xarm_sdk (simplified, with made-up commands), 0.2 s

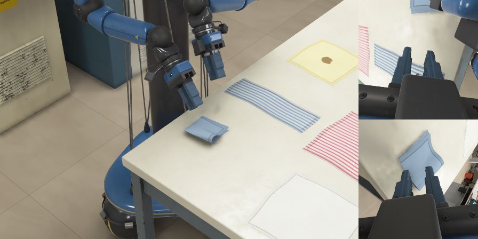R 407 76 913, 63 43 -64, 48 43 76, 24. L 338 148 964, 58 25 -78, -59 -53 -61, 23. Camera 1798 11 2015, -77 1 -64, 4 100 -3
right.set_servo_cartesian([407.4, 76.1, 912.9, 130.0, 3.6, 127.3])
right.set_gripper_position(220)
left.set_servo_cartesian([337.7, 147.8, 964.4, -142.0, -9.0, -55.4])
left.set_gripper_position(212)

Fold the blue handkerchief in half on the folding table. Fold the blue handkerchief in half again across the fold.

right.set_servo_cartesian([428.6, 78.5, 932.7, 144.1, 4.9, 128.4])
left.set_servo_cartesian([338.3, 148.3, 964.1, -142.0, -9.0, -55.4])
